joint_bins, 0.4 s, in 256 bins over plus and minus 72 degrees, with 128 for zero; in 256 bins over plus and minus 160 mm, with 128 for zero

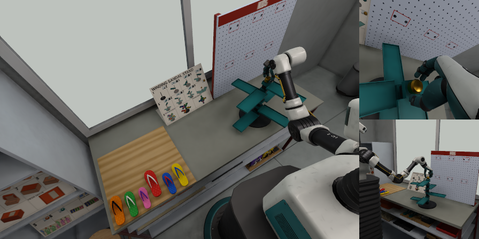R joints 42 17 88 7 -94 11, 593 -365 338, -1 -1 -100, 97 -26 0, 39, tips 15 20 124, 24 73 125, 6 74 125, -10 41 63, -22 40 57. Torso joints 460. Base. Camera 9 286 1025, 60 -11 -79, -33 -93 -12

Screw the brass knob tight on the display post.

141 143 107 189 122 53 103 128 128 128 128 128 128 128 128 128 128 128 129 129 128 129 128 128 128 128
